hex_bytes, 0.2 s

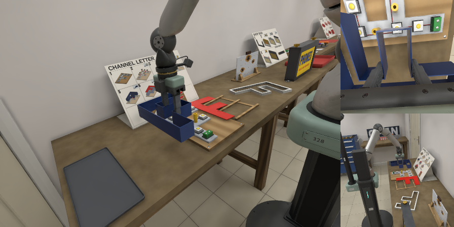R -25 249 534, -1 100 0, 61 1 -79, 53. Camera 1148, -6 44 89, 99 12 0

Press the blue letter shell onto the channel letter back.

9CE8187FD8027F77DF9CA
